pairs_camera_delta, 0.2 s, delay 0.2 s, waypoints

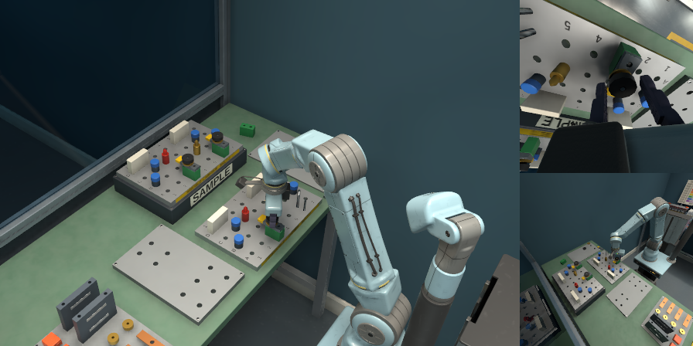R 36 106 1591, -3 75 66, -2 66 -75, 44. Base. Camera 2070, 4 -75 -66

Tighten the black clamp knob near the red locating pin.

position x=-17 y=+5 z=-6 rotation rx=+1.5 ry=-40.1 rz=-35.1 | base forward=+0 left=+1 turn_left=+0.0
